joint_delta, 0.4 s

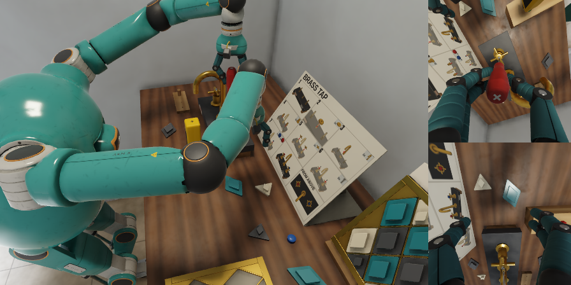R joints 110 44 -68 80 94 -98 -121, 557 -78 151, 0 0 -100, -100 -1 0, 104, tips 0 -61 146, 12 60 147, -12 60 147. L joints 127 47 -73 71 -74 105 -153, 552 91 283, 0 0 -100, -88 47 0, 17, tips 0 17 145, 12 -18 146, -12 -15 145. Torso joints 422. Base. Camera 342 -656 692, 15 74 -65, 98 -21 -2

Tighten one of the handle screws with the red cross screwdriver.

R491496496496498506497500t500500500i500500500m500500499 L505501468501518480897485t500475488i500525489m500516494 T504 B500500500
